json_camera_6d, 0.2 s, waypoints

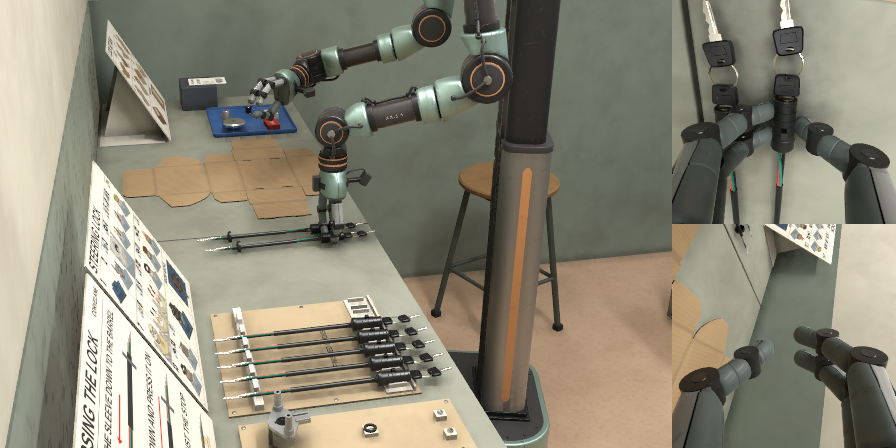R -185 -276 2099, -53 52 -66, 0 -78 -62, 17, tips 0 -18 146, 12 16 147, -12 16 147. L -8 20 1876, -1 91 40, 27 39 -88, 15, tips 0 17 145, 12 -16 146, -12 -16 147. Base. Camera 804, 1 -91 -41
{"right": {"position": [-0.185, -0.276, 2.099], "rotation": [0.846, 0.329, -0.419, -0.001, -0.785, -0.619], "gripper": 0.017, "thumb": [0.000, -0.018, 0.146], "index": [0.012, 0.016, 0.147], "middle": [-0.012, 0.016, 0.147]}, "left": {"position": [-0.008, 0.020, 1.876], "rotation": [0.962, -0.102, 0.252, 0.272, 0.391, -0.879], "gripper": 0.015, "thumb": [0.000, 0.017, 0.145], "index": [0.012, -0.016, 0.146], "middle": [-0.012, -0.016, 0.147]}, "base": [0.000, 0.000, 0.000]}

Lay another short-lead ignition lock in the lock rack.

{"right": {"position": [-0.185, -0.276, 2.099], "rotation": [0.846, 0.330, -0.419, -0.002, -0.785, -0.620], "gripper": 0.017, "thumb": [0.000, -0.018, 0.146], "index": [0.012, 0.017, 0.147], "middle": [-0.012, 0.016, 0.146]}, "left": {"position": [-0.008, 0.019, 1.875], "rotation": [0.963, -0.094, 0.251, 0.268, 0.402, -0.876], "gripper": 0.000, "thumb": [0.000, -0.008, 0.133], "index": [0.012, 0.004, 0.139], "middle": [-0.012, 0.002, 0.139]}, "base": [0.000, 0.000, 0.000]}
